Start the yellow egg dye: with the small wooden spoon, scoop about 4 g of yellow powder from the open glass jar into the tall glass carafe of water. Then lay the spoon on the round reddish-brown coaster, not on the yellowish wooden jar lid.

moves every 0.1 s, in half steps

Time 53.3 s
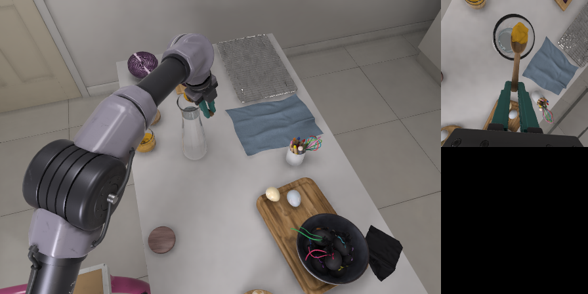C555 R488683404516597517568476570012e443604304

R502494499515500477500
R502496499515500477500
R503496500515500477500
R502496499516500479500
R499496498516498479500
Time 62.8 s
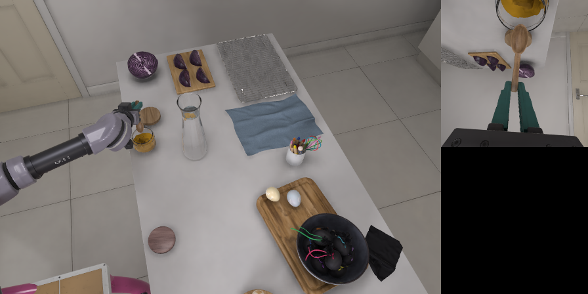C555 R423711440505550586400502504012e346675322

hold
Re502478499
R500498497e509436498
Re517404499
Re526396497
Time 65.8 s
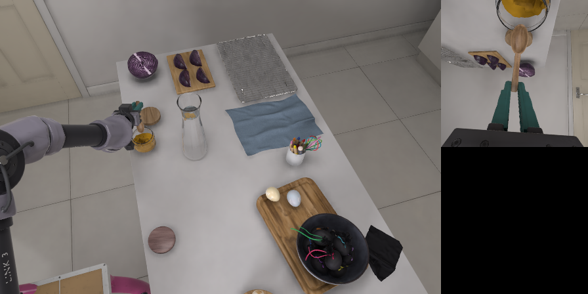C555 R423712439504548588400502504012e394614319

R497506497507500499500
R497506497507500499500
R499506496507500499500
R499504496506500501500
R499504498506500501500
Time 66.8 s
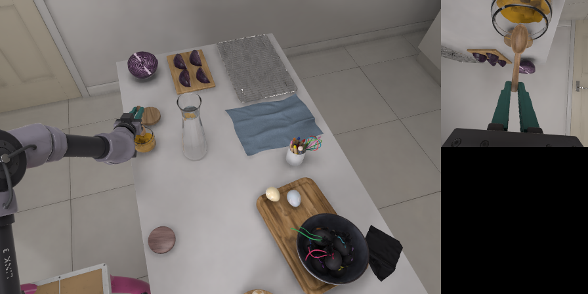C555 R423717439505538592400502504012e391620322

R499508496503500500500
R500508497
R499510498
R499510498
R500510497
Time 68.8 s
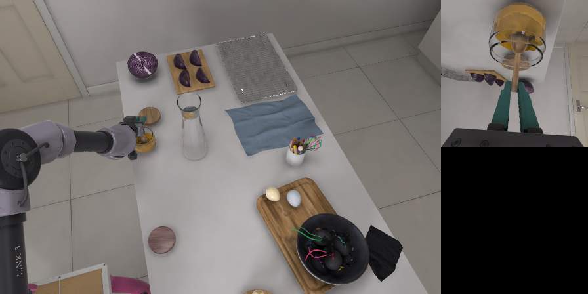C555 R423730439505558582400503504012e396622325

R501504494486500501500
R499506496484500500500
R499508496484500500500
R499506498486500499500
R500502500486500499500
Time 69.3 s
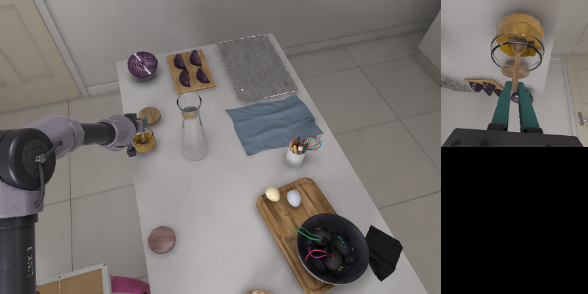C555 R423732438505568573400504503012e405620324

R498502501484500500500
R501498502486500501500
R500498503486500501500
R498496504487500500500
R498496504486500499500e558514502
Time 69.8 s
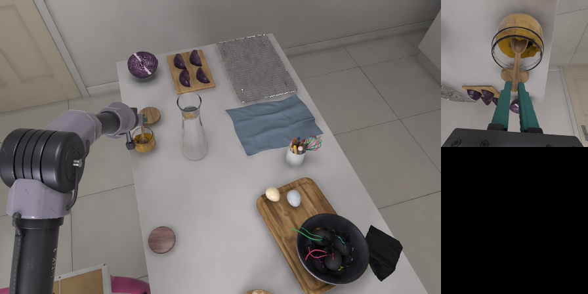C555 R423733440506578563400504503012e419621325

R498496504484498500500e558518504
R502496506486500501500e543522506
R498496504487500500500e529522507
R498498504486500499500
R498498504484500500500
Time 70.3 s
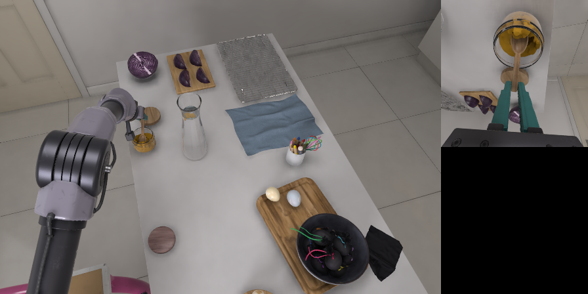C555 R423732441506586551400505502012e430626326

R500500503484500500500
R500498503484500500500
R498500504487500500500
R498500504487500500500
R498498501487500500500
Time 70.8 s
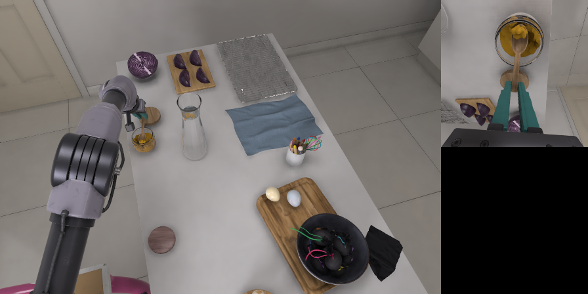C555 R423733443506592539400505502012e431634330

R497496503487500500500
R498496501486500499500
R498496501486500499500
R500496500489500499500
R500494500490500500500
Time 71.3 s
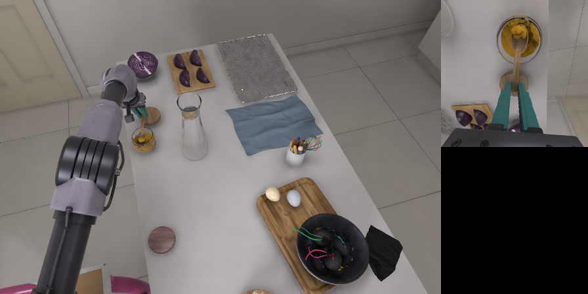C555 R423733444506596527400506501012e428642334

R499492498490500500500
R499492498492500499500
R499490498494500499500
R499490498494500499500
R499488498
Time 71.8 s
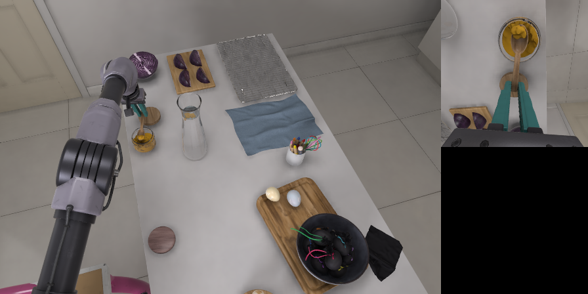C555 R423731444506598520400506500012e425647337

R499490498497500500500
R500490497497500500500
R500492497
hold
R500494497
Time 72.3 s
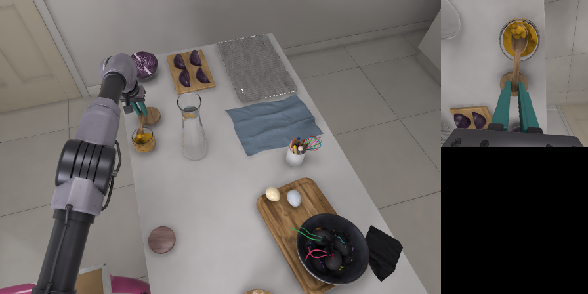C555 R423730444506598518400506500012e424649337

hold
hold
R497496497
hold
R499496498
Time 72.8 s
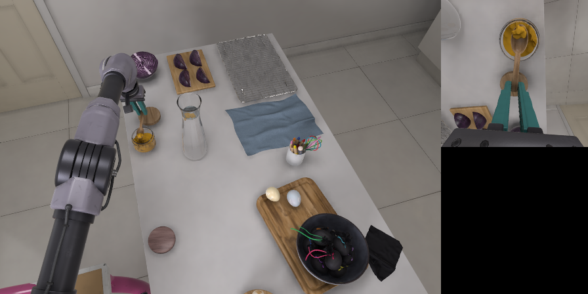C555 R423729444506598518400506500012e424648337

hold
hold
hold
hold
R499498496500502500500
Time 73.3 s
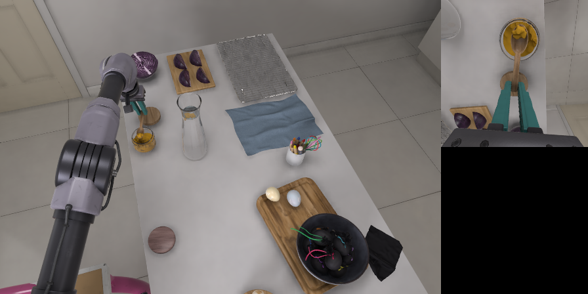C555 R423729444506598518400506500012e424649337

R501498494498504501500
R502496496498506501500
R505494496499506498500
R506494495499508498500
R505494493498510501500
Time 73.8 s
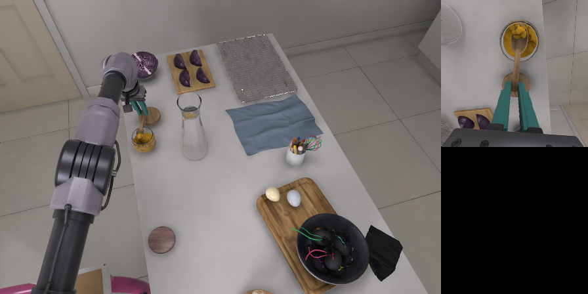C555 R424729444507598516400506506012e424649337

R508494494498514501500
R511494494497516500500
R511494491497518500500
R512494490497520500500
R514492489497522500500
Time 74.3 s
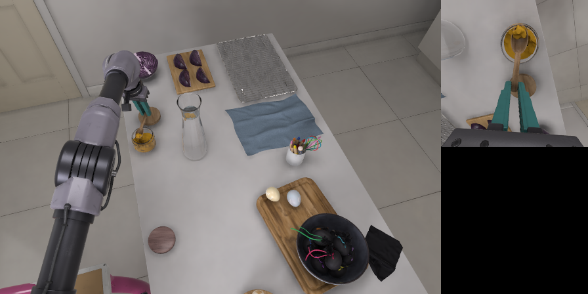C555 R427728442509599512402506521012e423650338

R515490487496522501500
R514488486496524501500
R513490484497524500500
R513488487497524500500
R514488486497524503500
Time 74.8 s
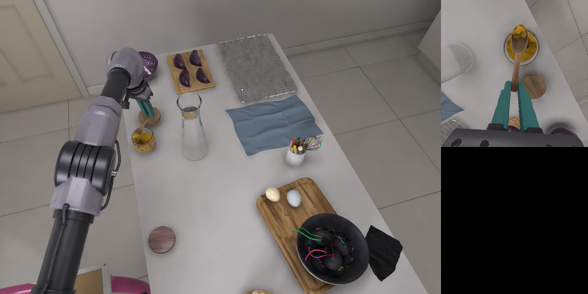C555 R431726439510599507410506543012e423651338

R511488486497524503500
R511488486498524501500
R510486487498522501500
R513486487498522501500
R511484486498524501500
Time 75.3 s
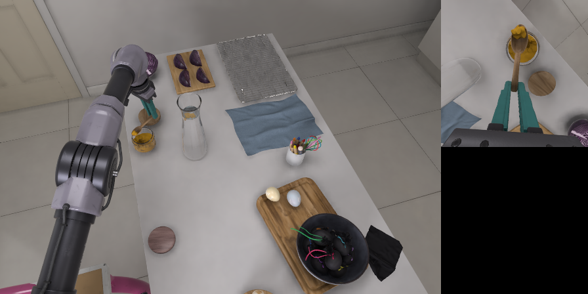C555 R435724436510599503421506561012e424650338

R512484483498524501500
R512482483498524501500
R510484484498524501500
R509484482498524501500
R510482481498524501500
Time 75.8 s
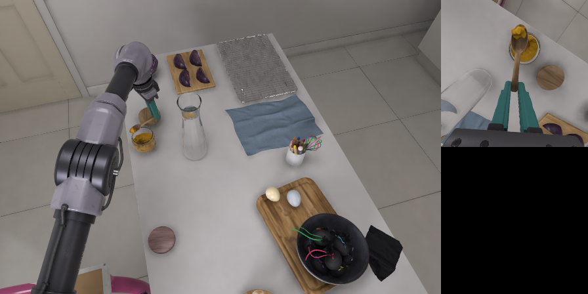C555 R438720432509600499438506578012e426646336

R508480481498526501500
R508482481498526501500
R508482481498524501500
R508480481500524503500
R505480481500524503500
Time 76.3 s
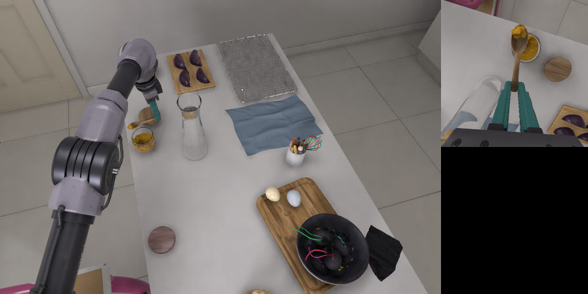C555 R441716428506600496458506590012e428641334

R504478479498524501500
R504476479498524501500
R504476479500526503500
R504476479500526503500
R502476477498524501500e511474486
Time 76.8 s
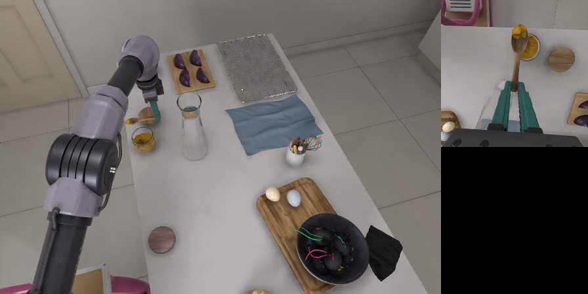C555 R442710423503600494481506598012e429634330

R502474477500524503500
R504472479500524503500
R506466479501524502500
R508466478501526502500
R511462478500528503500
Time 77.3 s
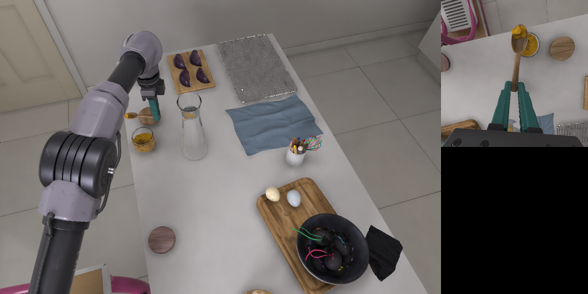C555 R444703418500600494504506600012e432625325

R510462481500528503500
R510462481500526503500
R510464481500526503500
R513462481501526502500
R516464482501524502500
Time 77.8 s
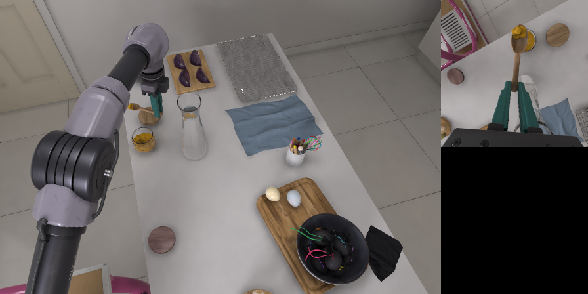C555 R448693413496600495529506595012e433619321

R517466483501522502500
R516472485498520501500
R515474487498518501500
R518476490501516502500
R524478491501516502500
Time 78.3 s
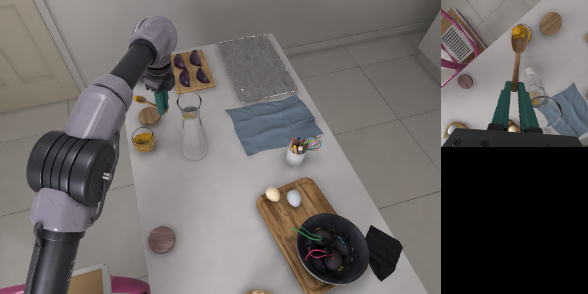C555 R453686410494600496547506588012e435615317

R526480491501514502500
R531482490501514502500
R532482489500514500500
R532484489500512500500
R534486491500510500500
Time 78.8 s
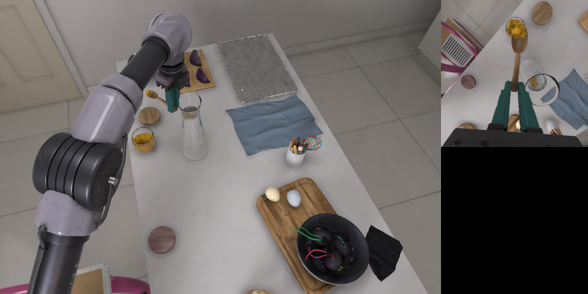C555 R462681408492600497558507581012e439615316

R535488489500510500500
R534492491502508499500
R532496492502508499500
R535498492500508500500
R535498492500508500500
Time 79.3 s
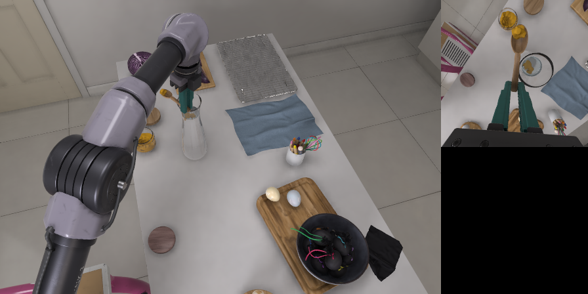C555 R472680406492600498564506576012e443616315

R533498493500506500500
R531500493500506500500
R529504494
R525504495500504500500
R525504495
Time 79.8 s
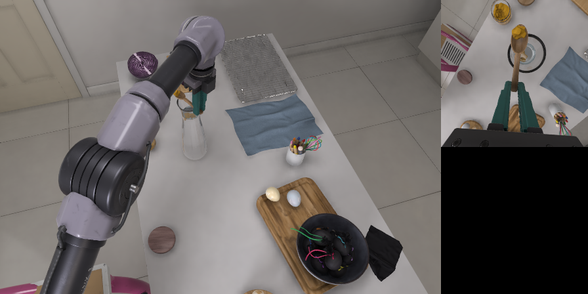C555 R480681405492600499568507573012e447619316

R522502495502502499500
R516500495502502499500
R512500496
R510500497
R506500498
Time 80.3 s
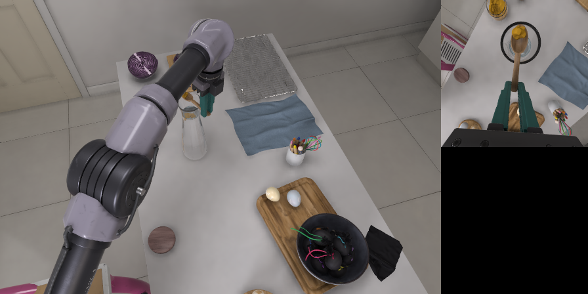C555 R486682404492600499569506572012e449621316

R503498497
hold
R500498497
hold
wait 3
R500496497
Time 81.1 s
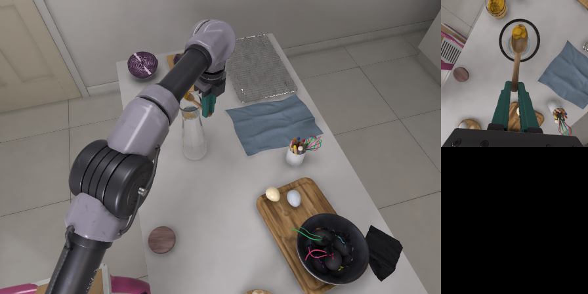C555 R486683404492600499569506572012e450621316

R500496497503502497500
R502498499505502493500
R500496500507500489500
R500496500508500488500
R502496499511500486500
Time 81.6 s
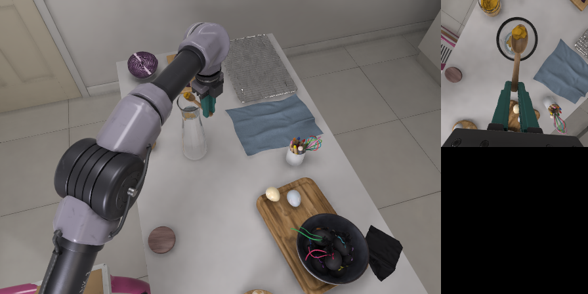C555 R487683404500600505570496571012e447616313

R503498500513500481500
R502496499515500480500
R504496499515500477500
R506496498515500477500
R504496499516500479500
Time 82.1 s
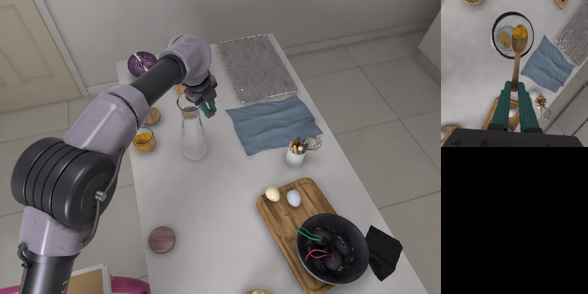C555 R489683404520596519567473569012e440604305

R503496500516500479500
R502496499515498480500e477472475
R502496499515498480500e477474478
R502496499515500477500e469476481
R500496500515500477500
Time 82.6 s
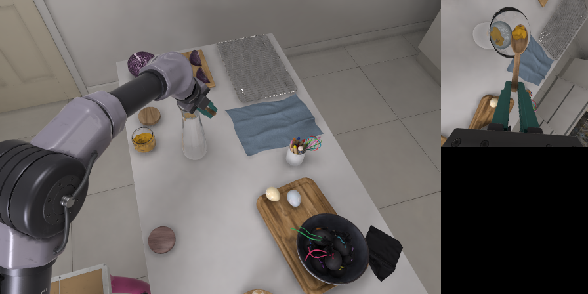C555 R490682405538587532559451564012e433596299

R500496500516500479500
R500496500515500480500
R499494498515498480500
R499496498516498479500
R499496498516498479500
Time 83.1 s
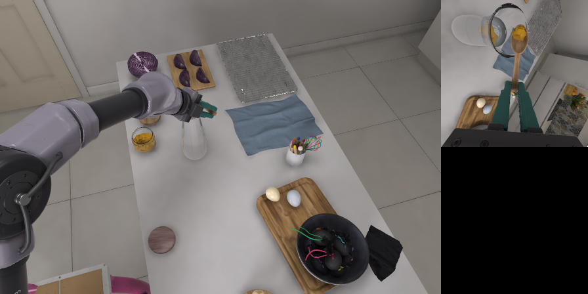C555 R490682405552572545547432556012e421593297

R498496501516498479500
R500496500516498479500
R499498498516498479500e382536542
R499496498516498479500e361560554
R497492500516498479500e355584559
